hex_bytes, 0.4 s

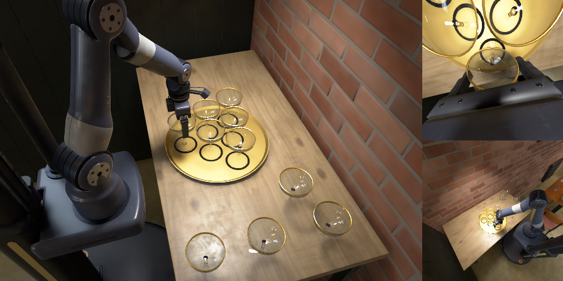R -105 772 778, 0 100 0, 26 0 -96, 101. Base. Camera 888, 0 74 67, 100 1 0

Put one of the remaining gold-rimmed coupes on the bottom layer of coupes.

8038007D2800800800000800800800
